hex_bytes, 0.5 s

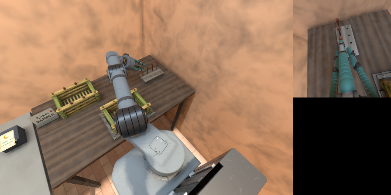R -36 733 842, 62 65 45, 77 -39 -50, 32. Base. Camera 860, 0 80 59, 100 0 0

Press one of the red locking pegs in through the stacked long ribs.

7FE800813801816811FFB800800800
